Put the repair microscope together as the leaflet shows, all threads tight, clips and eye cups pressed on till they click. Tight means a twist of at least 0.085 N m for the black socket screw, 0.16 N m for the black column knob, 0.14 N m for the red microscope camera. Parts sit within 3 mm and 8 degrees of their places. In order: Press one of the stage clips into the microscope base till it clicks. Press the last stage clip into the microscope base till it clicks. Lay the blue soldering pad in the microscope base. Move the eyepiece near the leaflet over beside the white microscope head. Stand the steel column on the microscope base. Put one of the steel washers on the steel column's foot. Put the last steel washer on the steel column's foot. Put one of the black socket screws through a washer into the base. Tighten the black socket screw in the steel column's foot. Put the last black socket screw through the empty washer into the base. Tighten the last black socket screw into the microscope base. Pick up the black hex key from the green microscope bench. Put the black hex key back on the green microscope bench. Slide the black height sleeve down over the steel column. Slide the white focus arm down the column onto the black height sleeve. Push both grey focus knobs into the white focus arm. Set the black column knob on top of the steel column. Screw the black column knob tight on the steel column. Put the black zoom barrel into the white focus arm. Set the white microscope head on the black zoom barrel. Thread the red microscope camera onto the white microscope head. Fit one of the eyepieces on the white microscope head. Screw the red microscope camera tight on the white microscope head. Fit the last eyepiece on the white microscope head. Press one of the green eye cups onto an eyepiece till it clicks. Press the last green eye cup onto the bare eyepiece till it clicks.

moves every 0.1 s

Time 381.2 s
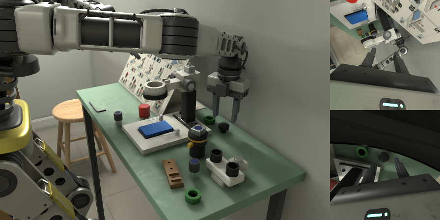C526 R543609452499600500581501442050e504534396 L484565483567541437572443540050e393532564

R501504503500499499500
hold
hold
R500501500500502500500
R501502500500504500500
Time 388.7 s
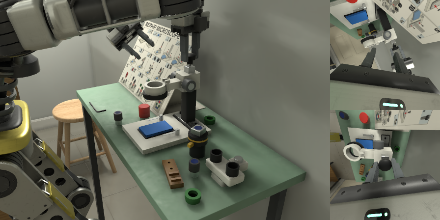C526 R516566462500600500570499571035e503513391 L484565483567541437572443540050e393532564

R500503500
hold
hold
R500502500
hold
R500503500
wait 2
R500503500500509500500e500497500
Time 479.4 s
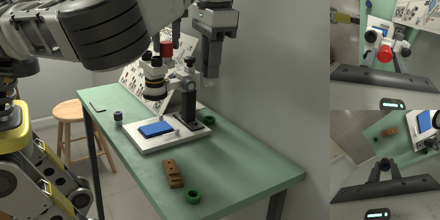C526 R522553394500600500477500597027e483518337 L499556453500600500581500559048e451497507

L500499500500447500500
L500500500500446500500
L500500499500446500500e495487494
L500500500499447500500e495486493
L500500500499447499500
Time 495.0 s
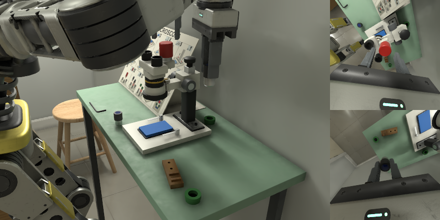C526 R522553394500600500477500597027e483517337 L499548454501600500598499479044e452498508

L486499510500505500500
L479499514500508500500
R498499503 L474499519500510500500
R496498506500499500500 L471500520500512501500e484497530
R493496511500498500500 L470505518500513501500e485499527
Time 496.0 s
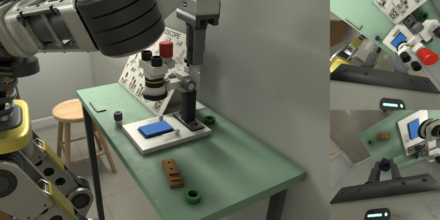C526 R514549407500600500470500595027e488514343 L471558467500600500580500441044e441501532

R485494523500497500500 L478528502500513500500
R485494524501497501500 L482530501500512501500
R485494524501496500500 L487533500500511501500
R485496525500496500500e508489517 L491535500500510500500e504515501
R484497525500497500500 L493536499500509500500
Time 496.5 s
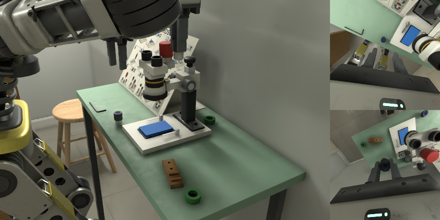C526 R506546420500600500464500593027e493510351 L463575467500600500565500424044e442510536

R484498524500497500500 L495536499500509500500
R485500524500497500500 L496537498500509500500
R485500525500497500500 L497537499500508500500
R484501525501497500500 L498537500500505500500
R485502524501497500500 L499537500500503499500
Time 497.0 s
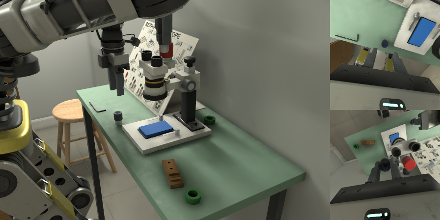C526 R497546433500600500459500591027e497507363 L460595467500600500554500416044e445521535

R488507520500498500500 L499534500
R492510515e503497514 L499528500
R495509510 L500520500
R498505506 L500512500
R499503503 L500505499
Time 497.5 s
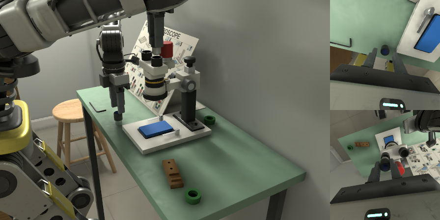C526 R493550441500600500457500590027e499506370 L460609467500600500553500415044e446529533

hold
L500500500
hold
hold
R500502500500500499500 L500504500
R501505499 L500508500e501502499
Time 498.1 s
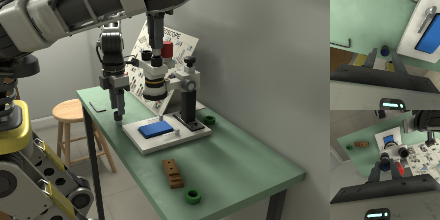C526 R493551441501600500457500590027e499506370 L460610467500600500553500415044e446530533

R501506499 L500510500e501503498
R500505500 L500510500e501504498
R499504500 L499511500
R500505500 L499510500
L500505500
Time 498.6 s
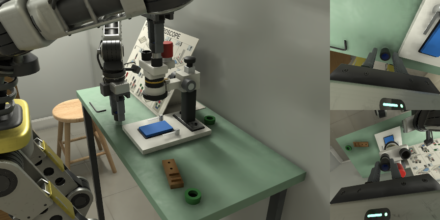C526 R493554441501600500457500590027e500507369 L460616467500600500553500415044e447532532

hold
hold
R500502500 L500500500500500500460
R500505500 L500500500500500500460
R500507500 L500500500500500500468
R500506500
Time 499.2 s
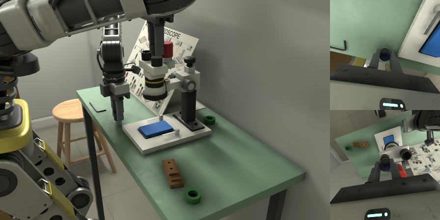C526 R493555441501600500457500590027e500508369 L460616467500600500553500415027e447533532

R500505500
R500503500
hold
hold
R500500500500500500516
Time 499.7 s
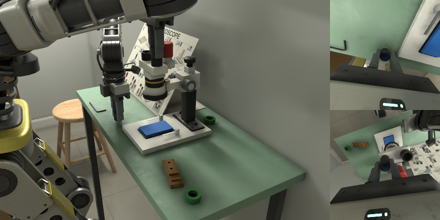C526 R493557441501600500457500590027e500508369 L460616467500600500553500415027e447533532

hold
hold
hold
R500499500
R500493500
R500487500
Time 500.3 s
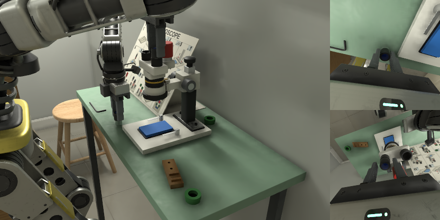C526 R493555441501600500457500590043e500508369 L460616467500600500553500415027e447533532

R500484500
R500484500
R500490500
hold
hold
R502500496500500500512 L500497500
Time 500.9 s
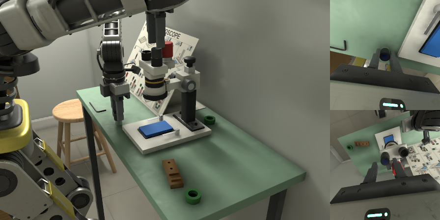C526 R493550441501600500457500590043e499506370 L460616467500600500553500415027e447533532

R504500491500501500500 L500492500
R507500482500502500500 L500484500
R509500475500502500500 L500478499
R512500469500503501500 L501473499
R514501465500504501500 L500469500500500501500
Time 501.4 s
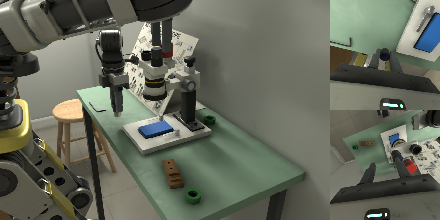C526 R497549430501600500460500592055e496509359 L460606467501600500553500415027e446527533

R514506465500504500500 L500468500
R512511467499504500500 L501468500
R511517468499504500500e484511472 L502468500
R511522469500504500500 L502469500
R510523470500504500500 L502469499
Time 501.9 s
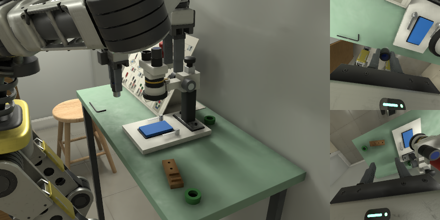C526 R503556414500600500467500594055e488516343 L460590467500600500553500415027e444518535

R510524470500504500500 L504468498
R510524470500504500500 L506468498e497480498
R510524470500504500500 L506468498
R509524471500504500500 L506469498
R509525472499504500500 L507469498
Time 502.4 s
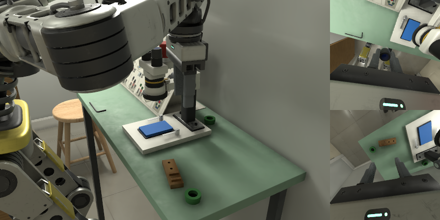C526 R509570396500600501474499597055e478523331 L463571465500600500553500415027e442508534

R508527475499504500500 L507469498
R507530478500503500500 L507469498
R506533481500503499500 L507470498
R505536484500503499500 L507471498
R504537486500503500500 L510473496
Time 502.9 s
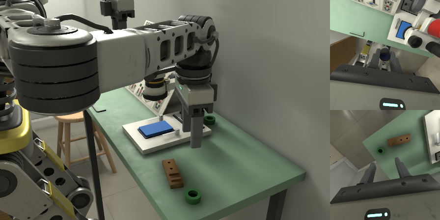C526 R513585385500600500480500598055e470527326 L467556464500600500553500415027e441501532

R504537487500503500500 L514478494
R504537489500503500500 L520484491
R503537491500502500500 L524490488500500499500
R501534495500501499500 L526494486e510496479
R500529498 L526498487e510497479
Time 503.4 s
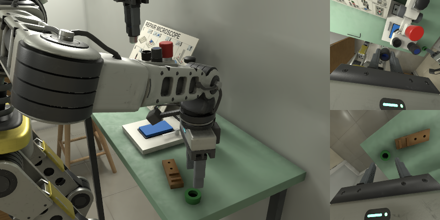C526 R514607379500600500485500599055e471530326 L478546459500600500552500415027e445498523

R500521500 L523504489
R500512500 L519509491
R499506500 L511510495
L503508499
L500505500
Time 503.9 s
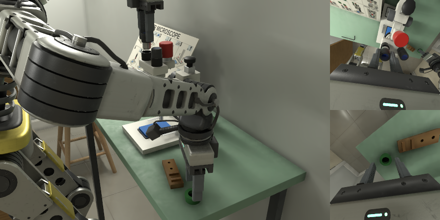C526 R514614379500600500485500599055e472531327 L486550455500600500552500415027e449500517

hold
L500500500
hold
hold
R500504500 L499501500
R500509501 L499502499
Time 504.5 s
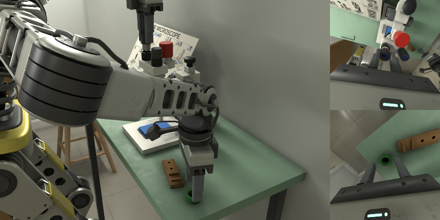C526 R514615379500600500485500599055e472531327 L486551455501600500552500415027e449500517

R500511501 L500504499
R500511500 L500505499
R500511500 L500505500
R500510501 L500504500
hold
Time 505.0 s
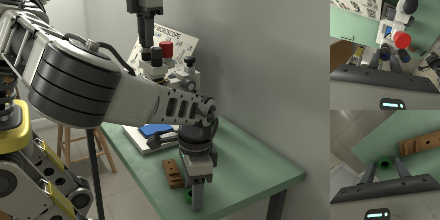C526 R514621379500600500485500599055e474532329 L486553455501600500553500415027e450501517

R500502500
R500500500 L500500500
hold
R500500500500500500460
R500500500500500500460 L500503500
R500500500500500500460 L500506500
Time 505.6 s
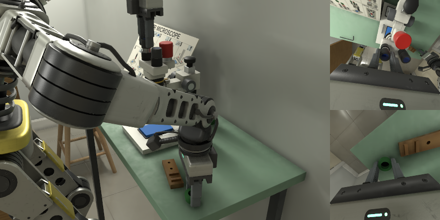C526 R514621379500600500485500599034e474532329 L486554455501600500553499415027e450501517

R500500500500500500490 L500507500
R500500500500500500490 L500506500
R500500500500500500490 L500504500
L501503500
hold
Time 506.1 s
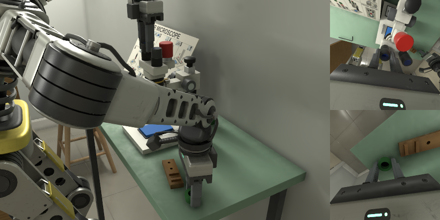C526 R514621379500600500485500599035e474532329 L486557455501600500553500415027e450503518

L500501500
R500500500
hold
L500501500500500500516
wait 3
L500499500
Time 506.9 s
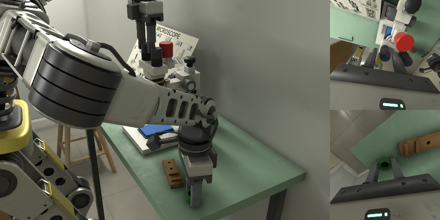C526 R514621379500600500485500599035e474532329 L486557455501600500553500415043e450503518

L500493500
L500486500
L500483500
L500484500
L500490500
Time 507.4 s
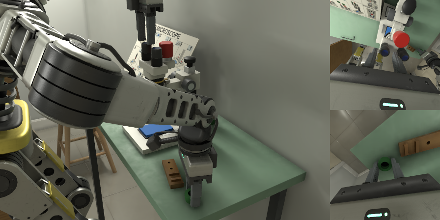C526 R514621379500600500485500599035e474532329 L486550455501600500552499415043e449500517

hold
hold
hold
R500496500 L498499502501500500500
R500490500 L496498505501501499500
R500481500 L493497510501502498500
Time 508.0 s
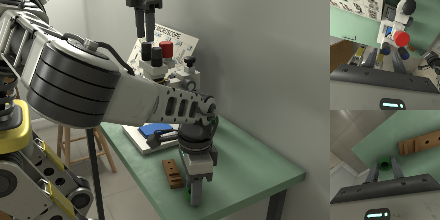C526 R514619379501600500485500599035e474532328 L485549456501600501552500415043e449499518

R500474500500499501500 L489496515501503497500
R500467500 L486495518502504497500
R499464501500499501500 L484494520503505496500
R499463503500498500500 L483495520503506495500
R498463505500498500500 L483497519502507494500
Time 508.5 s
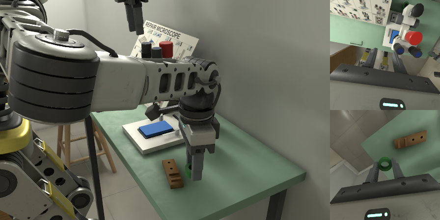C526 R514603379500600500483500599035e470529325 L479547464508600504546500411043e442497528

R497464509500498501500 L482498519502507494500e481495521
R496466513499497501500 L481498518503507494500
R494467516499497500500 L482497518503507494500
R493467517500497500500 L482497518503507493500
R492467518500497500500 L482497518503507493500
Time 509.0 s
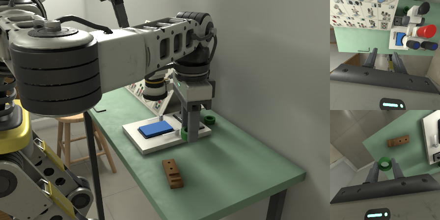C526 R512584386500600500478500598035e471527327 L469545474521598506533499406043e431496540

R492467518500497500500 L483497518503507494500
R493467518500497501500 L484498516502506495500
R493467519500497501500e513485512 L486498514502506495500
R493467519500497500500e513482512 L490499510502504496500
R493468519500497500500 L494499506501502498500
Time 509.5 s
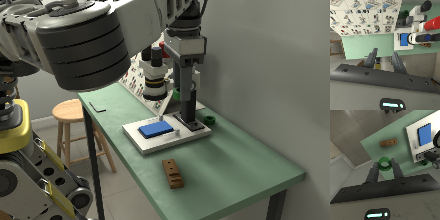C526 R507563397500600500472500596035e478521332 L460544484534594507521500402043e421497548

R492471520500497501500
R492473523500497500500
R491478526500497500500
R491482528501497500500
R490486531500497500500
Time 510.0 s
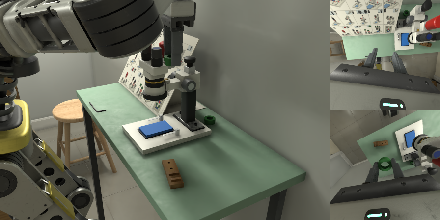C526 R503550410500600500467500594035e487514342 L459544484534594507521500402043e420497549

R490489534500497500500e516484528
R489491536500497500500
R489492536501497500500
R489493536
R488495536500498500500
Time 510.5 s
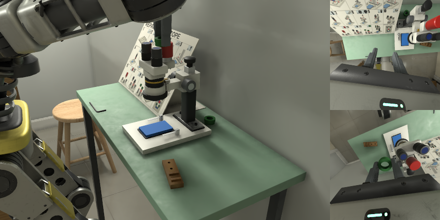C526 R497545429500600500462500593035e496507359 L459544484534594507521500402043e420497549

R486498536500497500500e509488534
R485500536e507489533
R485501535501498500500e506491534
R485503534501498500500e504494534
R487507528
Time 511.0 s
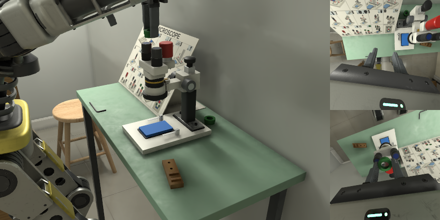C526 R490545447500600500458500591035e500501378 L459544484534594508521500402043e420497549

R490511521500499499500
R494511513
R497509506
R499505502
R500502500
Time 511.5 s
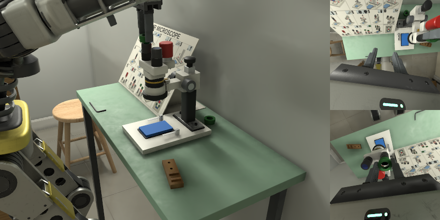C526 R486550455501600500457500590035e501503385 L459544484534594507521500402043e420497549

hold
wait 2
R500501499
R500502499501500500500
R500502499
hold
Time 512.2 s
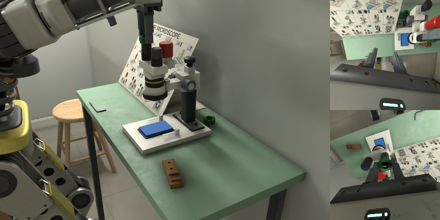C526 R486550455501600501457500590035e501503384 L459544484534594507521500402043e420497549

hold
R500502500
R500503500
R500504500
R500504500
hold
